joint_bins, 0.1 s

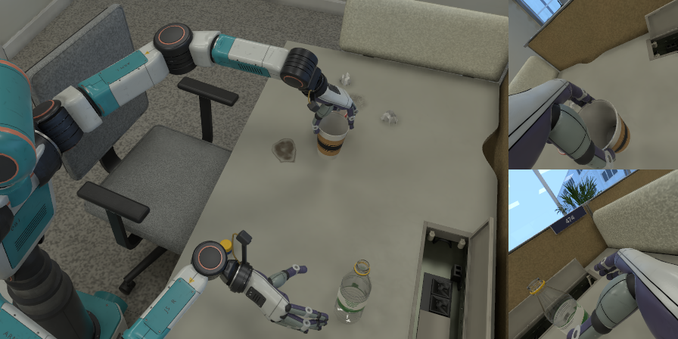R joints 81 18 -73 93 0 -77 152, 741 34 162, 76 55 -34, 59 -81 0, 93, tips 15 -10 122, 21 103 119, 4 105 123, -13 105 119, -28 102 98. L joints 125 59 -109 69 75 -69 47, 679 498 190, 0 -1 -100, -83 -56 0, 76, tips 16 -2 122, 24 -94 122, 7 -93 123, -8 -29 66, -17 -31 57. Torso joints 229. Camera 772 -474 1106, -20 63 -75, 95 31 1

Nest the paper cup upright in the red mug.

128 128 128 128 128 128 128 255 128 128 128 128 128 128 128 128 128 128 128 128 128 128 128 128 127 131 113 130 127 117 167 128 128 128 128 128 128 128 128 128 128 128 128 128 128 128 128
